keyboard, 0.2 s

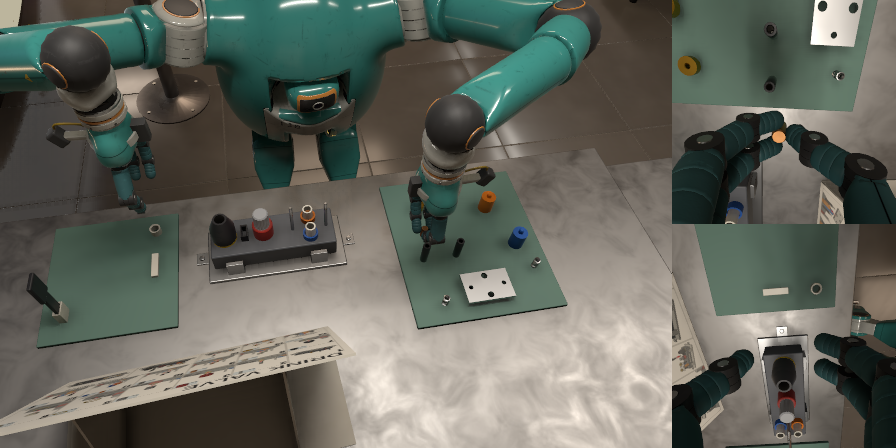R -292 615 493, 1 100 1, -14 0 99, 48, tips 0 -33 146, 12 32 146, -12 32 147. L 149 691 470, 0 100 0, 16 0 -99, 1, tips 0 9 145, 12 -8 147, -12 -8 146. Base. Camera 821, 1 82 57, 100 -1 0

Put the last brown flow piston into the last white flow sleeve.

L> a26 r6 w5 x1
